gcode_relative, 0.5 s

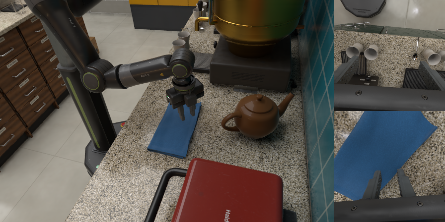R 556 -274 65, 2 5 -100, 71 70 4, 29. L 309 322 344, 0 0 -100, 0 100 0, 110. Camera 739 -852 654, -30 67 -68, 94 32 -10

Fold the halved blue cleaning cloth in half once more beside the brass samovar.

T1 G91 G1 X-10.3 Y-57.6 Z-3.5 A1.1 B-1.5 C20.1 S31.6
T2 G91 G1 X0.0 Y-0.3 Z0.1
